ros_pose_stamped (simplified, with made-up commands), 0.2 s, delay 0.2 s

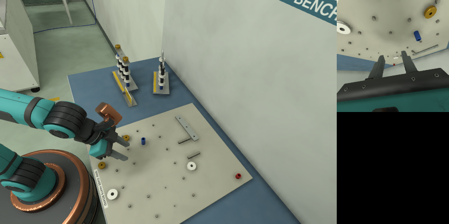R 431 -354 117, 50 -38 -78, 62 79 1, 44. Base. Camera 304 -654 701, 48 45 -75, 76 -64 10
pose: {position: {x: 0.4311, y: -0.3539, z: 0.1169}, orientation: {x: 0.309, y: 0.890, z: -0.105, w: 0.318}}
gripper: {position: 0.0438}
base: {forward: 0.0000, left: 0.0000, turn_left: 0.000}

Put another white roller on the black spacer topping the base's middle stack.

pose: {position: {x: 0.3466, y: -0.4114, z: 0.0812}, orientation: {x: 0.307, y: 0.891, z: -0.109, w: 0.314}}
base: {forward: -0.0001, left: -0.0002, turn_left: 0.000}
